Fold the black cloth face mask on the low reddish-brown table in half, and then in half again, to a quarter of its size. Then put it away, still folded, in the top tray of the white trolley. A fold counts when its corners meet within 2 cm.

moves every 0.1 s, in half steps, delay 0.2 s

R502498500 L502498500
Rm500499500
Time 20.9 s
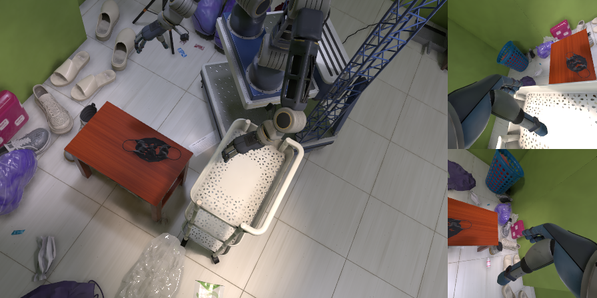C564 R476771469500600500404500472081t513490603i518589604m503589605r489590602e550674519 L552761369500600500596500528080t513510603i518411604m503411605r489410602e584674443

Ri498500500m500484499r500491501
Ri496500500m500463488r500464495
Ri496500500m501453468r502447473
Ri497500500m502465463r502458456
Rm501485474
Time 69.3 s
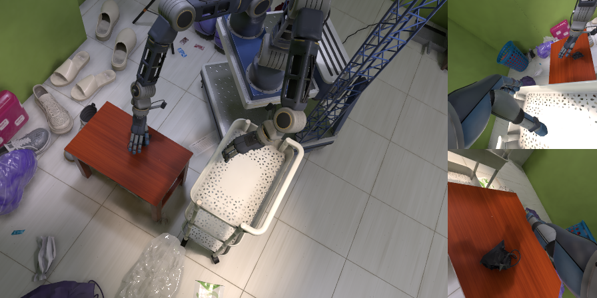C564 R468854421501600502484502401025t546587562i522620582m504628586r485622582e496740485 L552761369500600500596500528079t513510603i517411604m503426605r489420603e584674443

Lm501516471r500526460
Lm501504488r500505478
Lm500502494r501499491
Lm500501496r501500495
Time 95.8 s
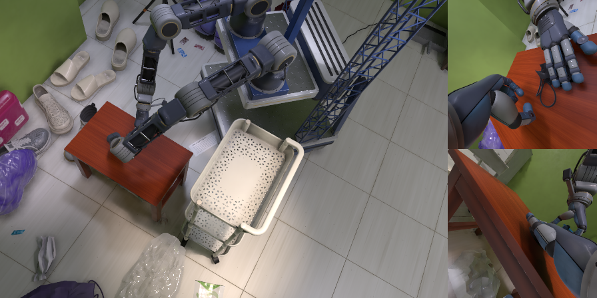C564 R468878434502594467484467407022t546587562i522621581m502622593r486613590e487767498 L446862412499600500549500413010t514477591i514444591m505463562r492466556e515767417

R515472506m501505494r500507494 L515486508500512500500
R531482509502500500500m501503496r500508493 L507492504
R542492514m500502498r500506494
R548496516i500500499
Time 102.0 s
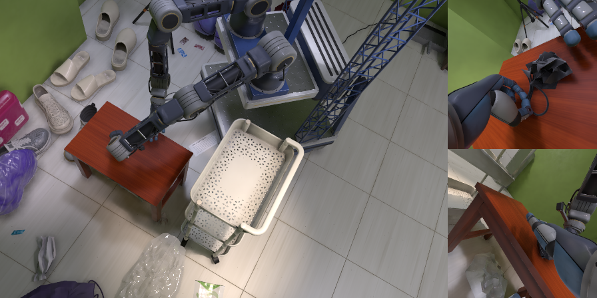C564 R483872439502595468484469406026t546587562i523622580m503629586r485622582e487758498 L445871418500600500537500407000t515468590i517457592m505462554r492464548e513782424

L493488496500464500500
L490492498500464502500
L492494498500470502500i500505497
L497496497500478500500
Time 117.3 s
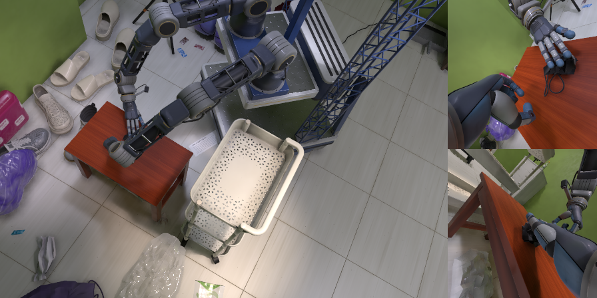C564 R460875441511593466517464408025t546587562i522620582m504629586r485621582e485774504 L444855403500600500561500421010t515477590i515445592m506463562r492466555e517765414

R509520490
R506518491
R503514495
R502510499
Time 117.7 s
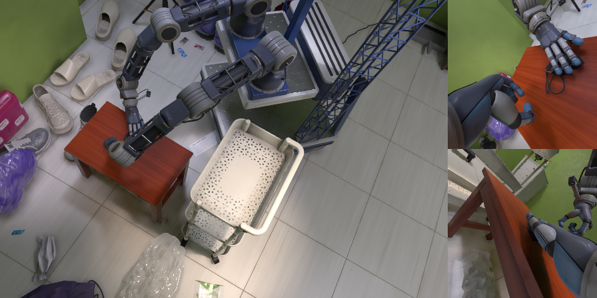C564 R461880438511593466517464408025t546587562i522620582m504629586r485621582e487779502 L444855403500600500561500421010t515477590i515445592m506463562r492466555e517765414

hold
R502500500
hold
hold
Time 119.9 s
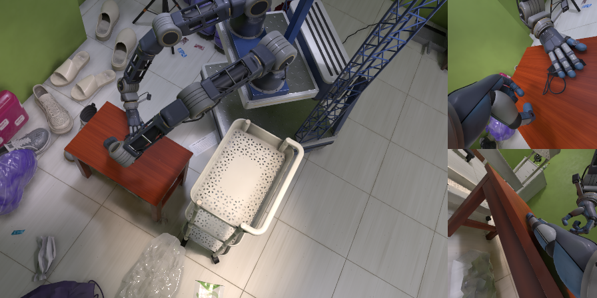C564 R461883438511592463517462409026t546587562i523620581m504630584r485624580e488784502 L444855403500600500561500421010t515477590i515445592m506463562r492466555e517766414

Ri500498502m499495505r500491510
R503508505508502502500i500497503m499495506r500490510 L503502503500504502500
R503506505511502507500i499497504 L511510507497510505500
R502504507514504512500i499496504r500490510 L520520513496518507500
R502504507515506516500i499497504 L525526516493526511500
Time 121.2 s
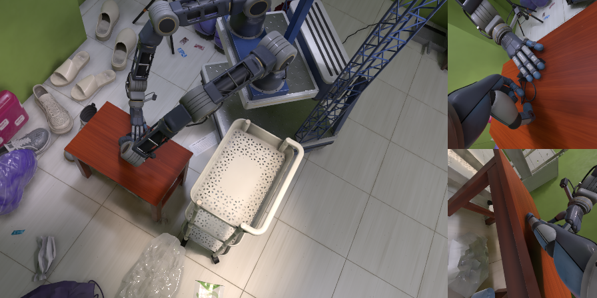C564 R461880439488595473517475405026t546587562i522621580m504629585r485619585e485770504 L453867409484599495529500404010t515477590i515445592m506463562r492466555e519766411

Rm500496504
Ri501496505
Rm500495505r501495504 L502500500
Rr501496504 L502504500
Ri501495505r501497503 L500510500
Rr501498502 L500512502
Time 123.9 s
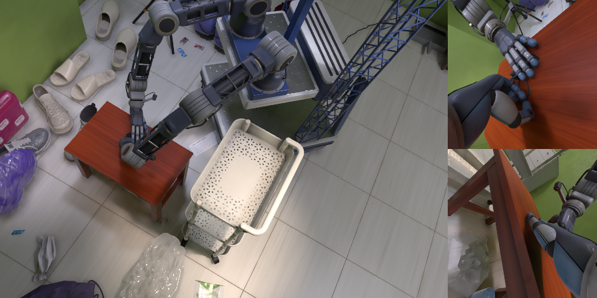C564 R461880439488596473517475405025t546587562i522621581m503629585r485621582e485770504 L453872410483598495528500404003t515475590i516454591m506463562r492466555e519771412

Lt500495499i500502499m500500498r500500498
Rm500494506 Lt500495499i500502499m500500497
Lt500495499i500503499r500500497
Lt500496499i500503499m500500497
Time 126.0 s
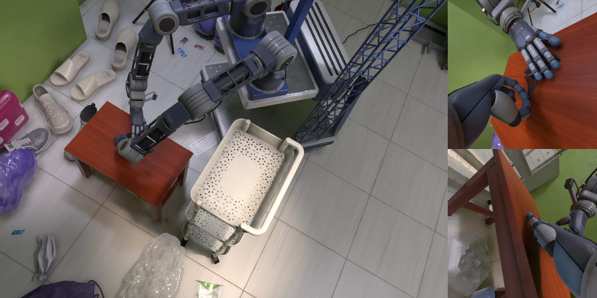C564 R461880439488596474517476404024t546587562i523620582m504628587r485621582e485769504 L449866410487599494543500410000t515469590i518459592m506462554r492465548e518765413

Rm500498502 L498498501500498500500
Ri501494506 L490498506502492499500
Ri501494505 L481500512503484497500
L473502516501478496500
Ri502495505m501498502 L473502518503476497500
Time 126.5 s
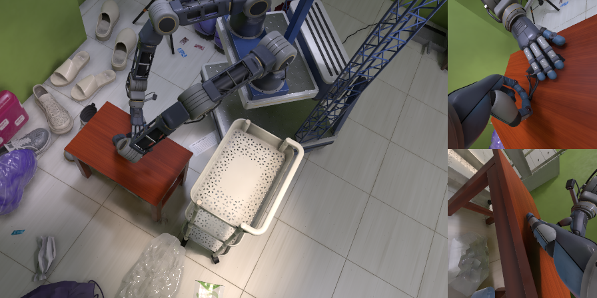C564 R461880439488596474517476404025t546587562i522620582m503628586r485621582e485769504 L446867411489599494549500413000t515469590i518459592m506462554r492465548e517766414

L475502517502478499500
L477502517500480500500
R501506504i502494506 L481504518500482500500
L484506517500482498500
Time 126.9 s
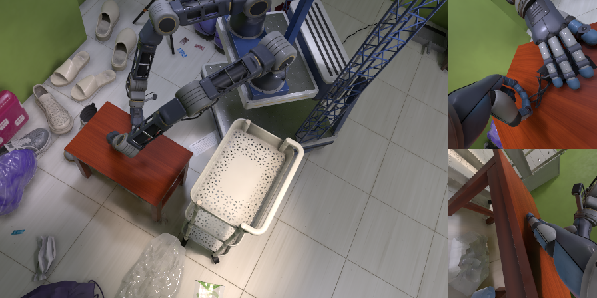C564 R461880439488596474517476404025t546587562i522620581m504629586r485621582e485769504 L441868415492599494563500422000t515469590i518459592m506462554r492465548e514766417

L483506519500482498500
L484504517500484500500
L487502511500488500500
Ri501494507 L492502508500492500500
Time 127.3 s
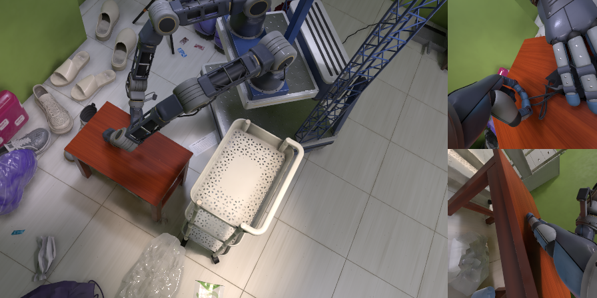C564 R461880439488596474517476404025t546587562i523620581m504629586r485621582e485769504 L437869419494600493573500431000t515469590i518459592m506462554r492465548e513767420

hold
hold
Ri501494506
Ri501493507
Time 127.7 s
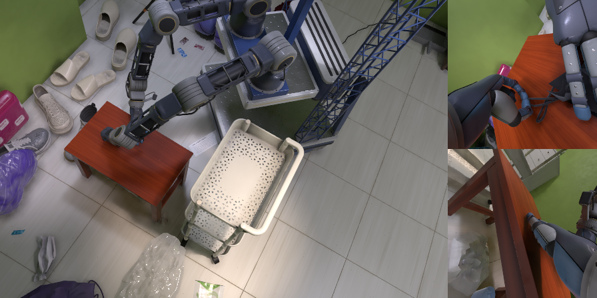C564 R461880439488596474517476404025t546587562i523620582m504629586r485621582e485769504 L436870420494600493575500434000t515469590i518459592m506462554r492465548e512767421

Ri501494506m500498503 L500498502
Ri501495505 L497498505500498500500
L496500509
L493502511500496500500
Ri501494506 L493502513502494500500
L493502513502494500500
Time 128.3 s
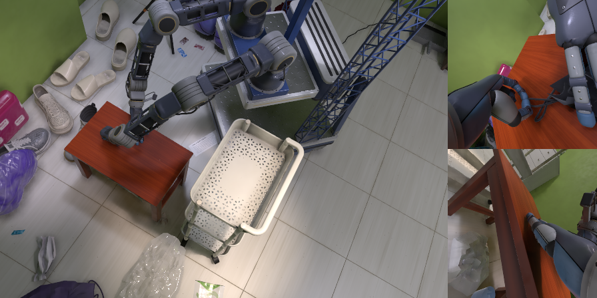C564 R461880439488596474517476404025t546587562i522621581m504629586r485621582e485769504 L435870421495600493576500435000t515469590i518459592m506462554r492465548e511767422

L493502511500494500500
L494500509
L496500507500498500500
hold
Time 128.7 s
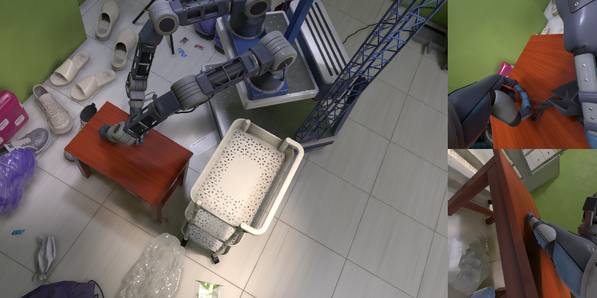C564 R461880439488596474517476404025t546587562i522620581m504629586r485621582e485769504 L433871424495600494579500438000t515469590i518459592m506462554r492465548e511768423

hold
hold
R501508502503498497500
R501508502502496492500
R501510502501496488500
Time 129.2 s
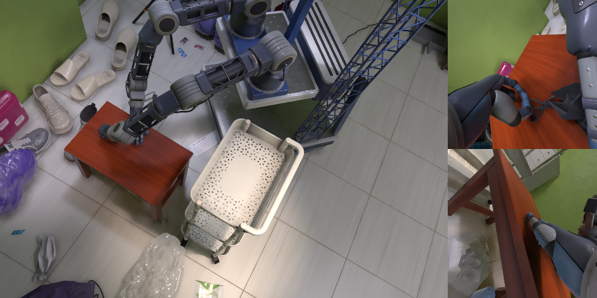C564 R461880439488596474517476404025t546587562i522620581m504629586r485621582e485770504 L433871424495600494579500439000t515469590i518459592m506462554r492465548e511768424

R501512502499496485500m501497502
R501512502498494483500i501495505
R502512500498494483500m501497502
R503512503498494483500
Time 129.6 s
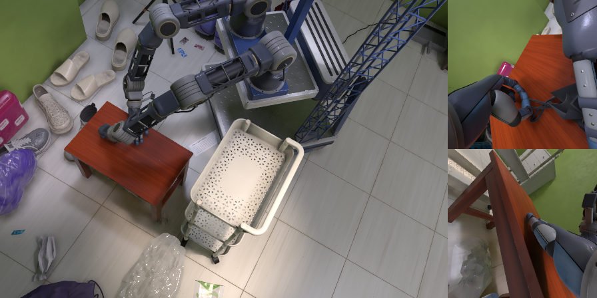C564 R461881439499595470518471406025t546587562i523620582m504629585r485622582e486775502 L433871424495600494579500439000t515469590i518459592m506462554r492465548e511768424

R503512503497494485500m500499501
R501510502499496487500
R504510501500498490500i500496504m500499501r501499500
Ri499496504r500499501
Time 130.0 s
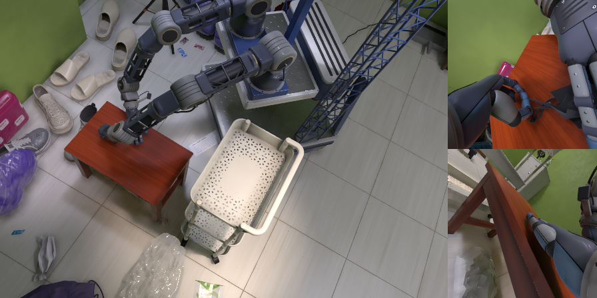C564 R461882438512593466517465408025t546587562i523620582m504629584r485623581e488782501 L433871424495600494579500439000t515469590i518459592m506462554r492465548e511768424

Rm500499502r500498502
Rr500499502
Ri499496505m500498503r500498502
Ri498496505m500496505r500497503
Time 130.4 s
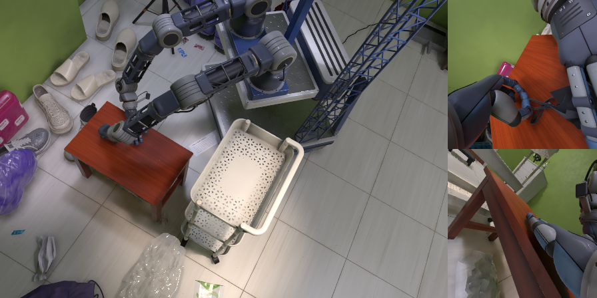C564 R462883438515593465517463409026t546587562i523620582m504630583r485623579e488784501 L433871424495600494579500439000t515469590i518459592m506462554r492465548e511768424

Ri498497504m500495506r500497504
R501506502r500498503
R501508502i498496505m499495506r500497504
R503510503i498495505
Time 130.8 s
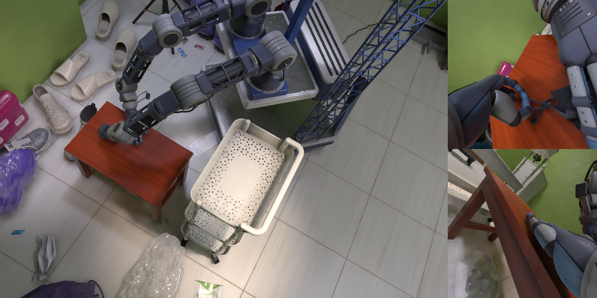C564 R462883438515592465517463409025t546587562i523620582m504630585r485623580e488784502 L433871424495600494579500439000t515469590i518459592m506462554r492465548e511768424

Ri498494506
Ri498497503
Ri498498502m499495505r500497504
R503512505
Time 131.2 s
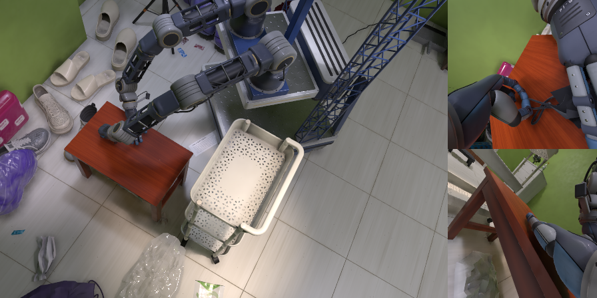C564 R462883438515592464517462409025t546587562i523619583m504629586r485622581e488785502 L433871424495600494579500439000t515469590i518459592m506462554r492465548e511768424

Ri498498501r500496504
Ri498498501
Ri498498501r501495505
Ri498498500r500496504
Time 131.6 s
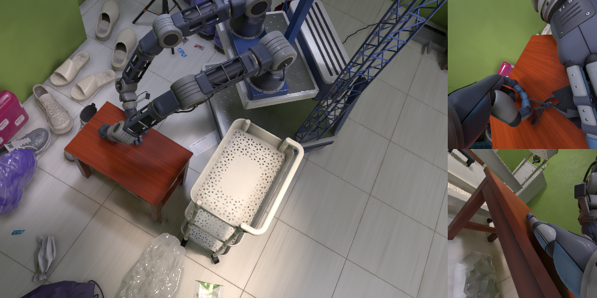C564 R462883438515592464517462409025t546587562i523620583m504629585r485622581e489785502 L433871424495600494579500439000t515469590i518459592m506462554r492465548e511768424

hold
Ri498498500
R503510503506500499500
Ri499500499
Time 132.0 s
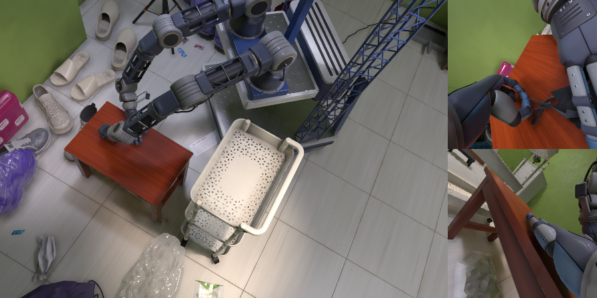C564 R461883438515592464517462409025t546587562i522620581m504630584r485623580e489785502 L433871424495600494579500439000t515469590i518459592m506462554r492465548e511768424

Ri500501499m499494506r500494506
Ri500498502
Rm499493507
Ri501501500 L504498499500502502500
Ri501499502r500495506 L507498498498504501500
Ri501499502m499493508 L507498496
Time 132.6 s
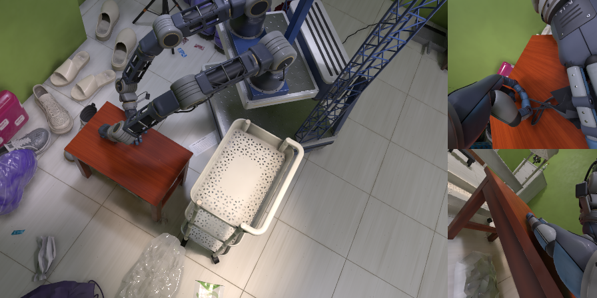C564 R461883438515592464517462409025t546587562i521620581m504630584r485623580e489785502 L433871424495600494579500439000t515469590i518459592m506462554r492465548e511768423

Ri501500500r500494507 L507500498500502500500
Ri501500501 L504500499500502500500
Rm499492508r500493508
hold
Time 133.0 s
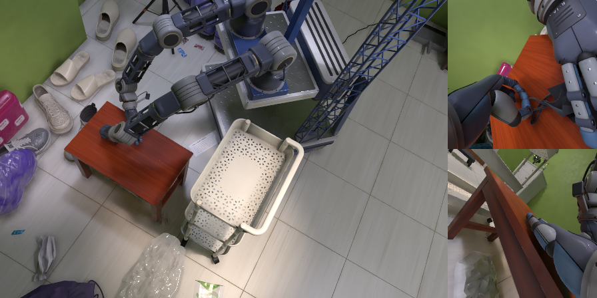C564 R461883438515592464517462409026t546587562i522621581m504630585r485623580e489785502 L434871423494600493578500437000t515469590i518459592m506462554r492465548e511768422

Ri500499501m499492508
Ri499499501
Rm499492508
R505504505r500493507
R505496503
R503488503
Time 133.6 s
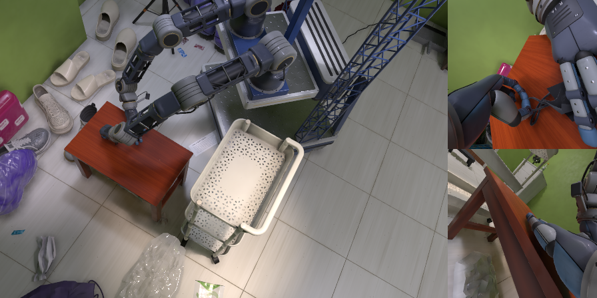C564 R461883438515592464517462409025t546587562i522620581m504629585r485622581e488785502 L434872423494600493577500437000t515469590i518459592m506462554r492465548e511768422

R503480503506500499500
R503476503i500500499m500495505
R502472500m500496504r501500500
R505470503504502499500i500501499m500505495r500504496
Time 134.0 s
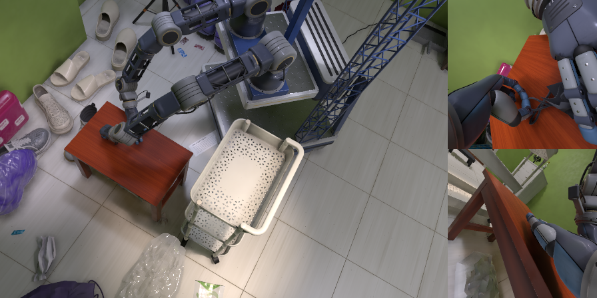C564 R462880438515593466517464408022t546587562i522620582m503623592r485616587e487779501 L434872423494600493577500437000t515469590i518459592m506462554r492465548e511768422

R509470513506504501500i500501500m501507493r500505495
R518470527508512502500m501507493r500504496
R527472541510518502500
R531472551512520503500r500501499
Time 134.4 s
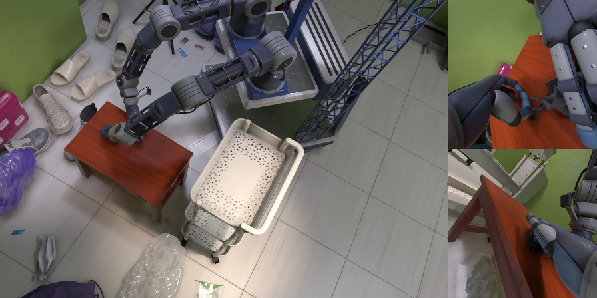C564 R463874440514594469514467407024t546587562i522621581m503626588r485620584e485767503 L434872423494600493577500437000t515469590i518459592m506462554r492465548e511768422

R533474551512520503500
R535474550512518503500
R533476549512518503500
R527480541512516503500
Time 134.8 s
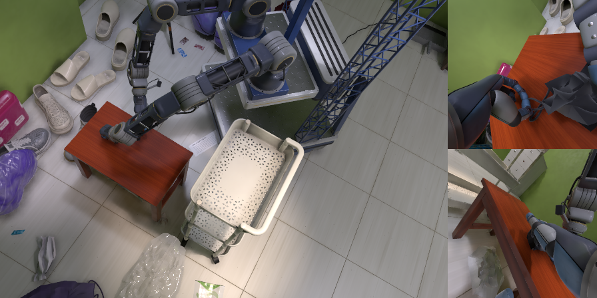C564 R470868451508597476500476403025t546587562i522621581m504629586r485622582e482752511 L434872423494600493577500437000t515469590i518459592m506462554r492465548e511768422

R520484529508510502500
R511490515504504501500
L502498500
hold
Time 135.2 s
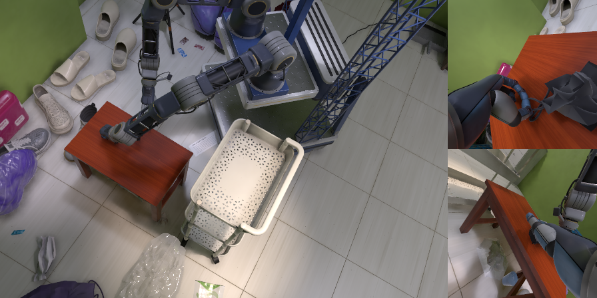C564 R475864459504598482491482402025t546587562i522621581m504629586r485622582e483745514 L434872423494600493577500437000t515469590i518459592m506462554r492465548e511768422

hold
hold
Lt500499499i499501498m500501502r500500502
Lt499504500i498492500m500501505r500501505
Lt499508501i497486500m500501507r500502506
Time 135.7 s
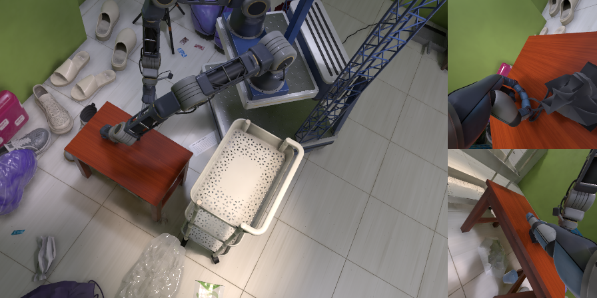C564 R475864460504598482491483402025t546587562i522621581m504629586r485622582e483745514 L434872423494600493577500437000t515469590i517459591m506463555r492465548e511768422

Lt499509502i497486501m499500506r500501505
Lt500506500
Lt500502499
Li500499500r500500501
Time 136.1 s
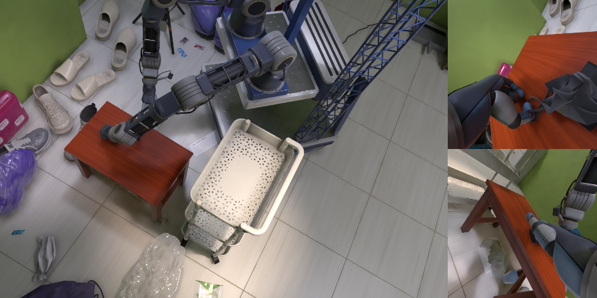C564 R475864460504598482491483402025t546587562i522621581m504629586r485622582e483745514 L434872423494600493577500437010t514477591i514445592m505463562r492466555e511768422

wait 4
L500496500
L500490498500502500500
L502482499500504500500
L504474501500504500500
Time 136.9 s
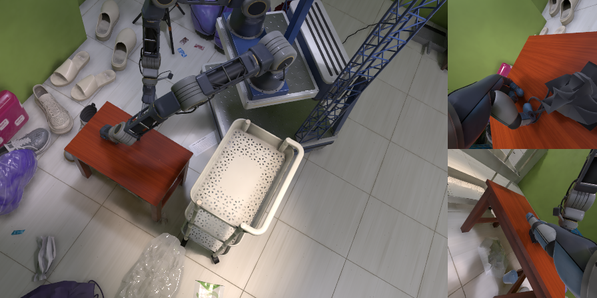C564 R475864460504598482491483402025t546587562i522621581m504629586r485622582e483745514 L434871423494600493577500436011t514477590i514444592m505463562r492466556e511767422

L504470501500506500500
L510470500500514502500
L514472501500522502500
L522474503497528503500
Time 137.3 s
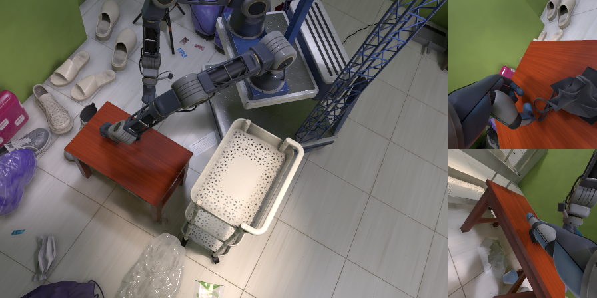C564 R475864460504598482491483402025t546587562i522621581m504629586r485622582e483745514 L435865423493600493573500431011t514477590i514444592m505463562r492466556e512762421

L526476504497532505500
L528476505497534503500
L526476504497536503500e505482495
L526476504497536505500e502480499
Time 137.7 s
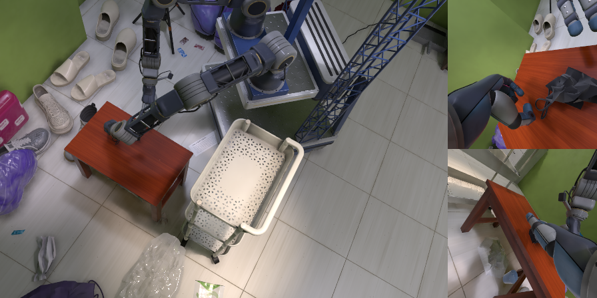C564 R475864460504598482491483402025t546587562i522621581m504629586r485622582e483745514 L440860424489599493555500416011t514477590i514444592m505463562r492466556e514757418

L526478504499534504500
L522482503499526504500
L516486502498518501500
L510492502500510500500
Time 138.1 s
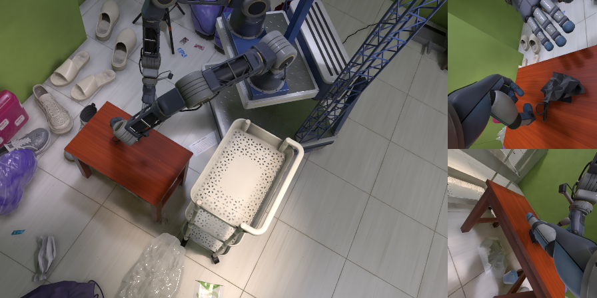C564 R475864460504598482491483402025t546587562i522621581m504629586r485622582e483745514 L445856425484599495533500405011t514477590i514444592m505463562r492466556e515753417

L503496503500504500500
L500498500
hold
Li500501499
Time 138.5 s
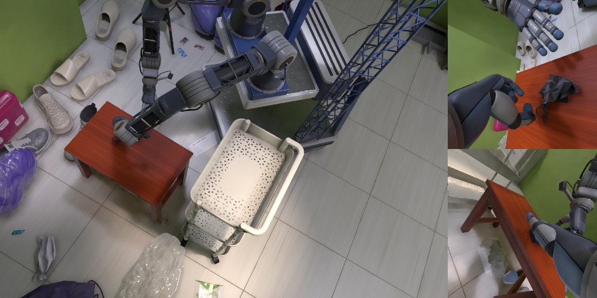C564 R475864460504598482491483402025t546587562i522621581m504629586r485622582e483745514 L446855425484599495528500404011t514477590i514444592m505463562r492466556e515753417

L498502500500492500500t500499500i500501500
L494508499500482500500
L490512498502474499500
L488514497502470499500
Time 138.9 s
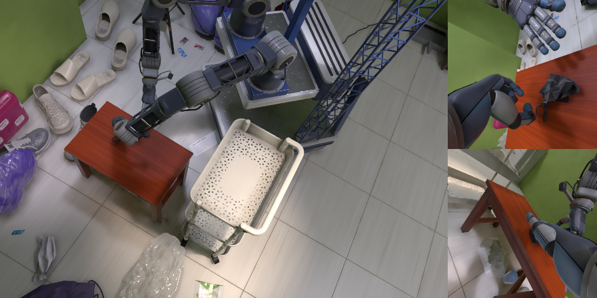C564 R475864460504598482491483402025t546587562i522621581m504629586r485622582e483745514 L446856425484599494534500406010t514477590i514444592m505463562r492466556e515753417

L488516497502468499500
L488516497502468499500
L486514497500466498500
L486514497500466498500
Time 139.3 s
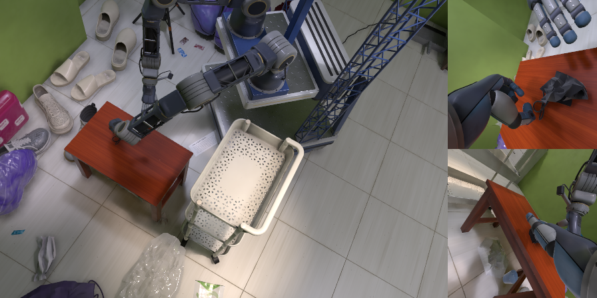C564 R475864460504598482491483402025t546587562i522621581m504629586r485622582e483745514 L443860424487599493556501417010t514476590i514444592m505463562r492466556e515755416

L486514497502468499500
L486516497502468499500
L486516497500468498500
L488514497500468498500
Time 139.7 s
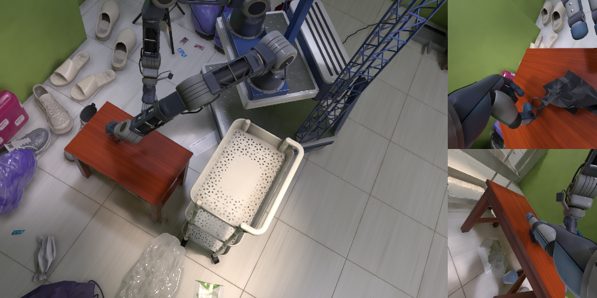C564 R475864460504598482491483402025t546587562i522621581m504629586r485622582e483745514 L440864423491599491575501434010t514476590i514444592m505463562r492466556e515757416

L490510498502474499500
L492508498502482499500
L496504499500490500500
hold
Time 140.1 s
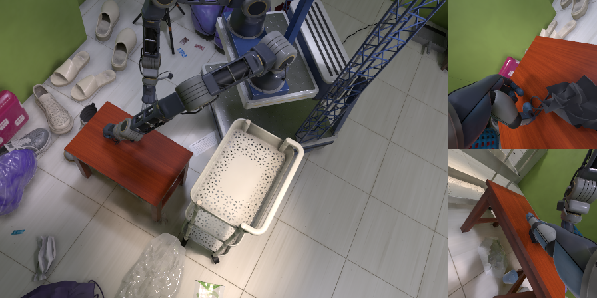C564 R475864460504598482491483402025t546587562i522621581m504629586r485622582e483745514 L437867422495599491586500450010t514476590i514444592m505463562r492466556e514759417

hold
hold
L500502502500494500500i500502499
L498506501500484500500t501497499i501504498m500500498r500500498
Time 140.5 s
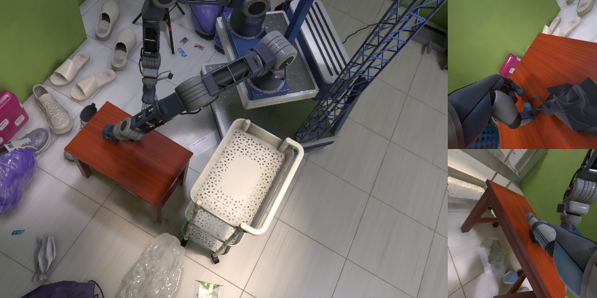C564 R475864460504598482491483402025t546587562i522621581m504629586r485622582e483745514 L437867422494599491587500451010t514476590i514444592m505463562r492466556e515760417

L496510501500478500500t500499500i500501500m501500500r500500499
L495512503498478500500t500498499i500503499m500500499r500500499
L500514502498484500500t500501501i500499501m500500501r500500501
L500514502500494500500t500499500i500502500
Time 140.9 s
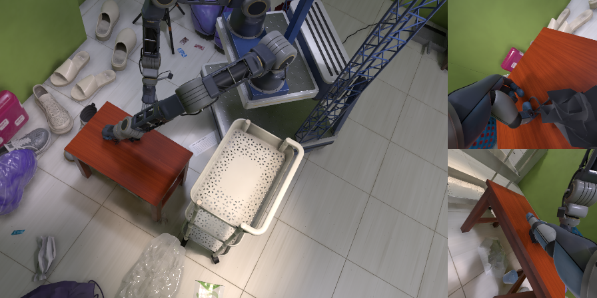C564 R475864460504598482491483402025t546587562i522621581m504629586r485622582e483745514 L436870422496599490593500464007t515475590i515447591m505463561r492466554e515762416

L500510500t500500501i500499501
L500506500m500500501
hold
hold
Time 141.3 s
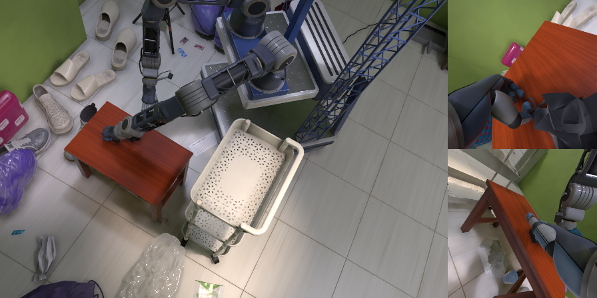C564 R475864460504598482491483402025t546587562i522621581m504629586r485622582e483745514 L436872423497599490594500466006t515474590i515447591m505464562r492466555e515764416

Lt500496500i500504500
hold
Li500505500
L502498500t500497500i500505500
hold
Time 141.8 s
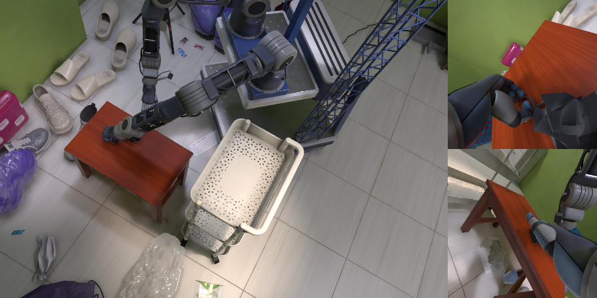C564 R475864460504598482491483402025t546587562i522621581m504629586r485622582e483745514 L436872422497599490594500466002t515472591i515451591m505464562r492466555e515764416

Lt500497500i501505500
Lt500497500i501505500
Lt500496500
Lt500496500i500504499
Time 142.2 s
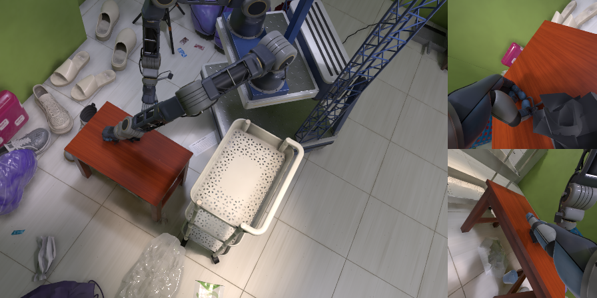C564 R475864460504598482491483402025t546587562i522621581m504629586r485622582e483745514 L436872422497599490594500466000t514469591i516456592m505464562r492466555e515764416

Lt500495500i500504499
Lt500495499
Lt501497498i501503498
Lt501494496i501505496m500500498r500500498
Lm500500497
L501498502r500500497
Lm500500497
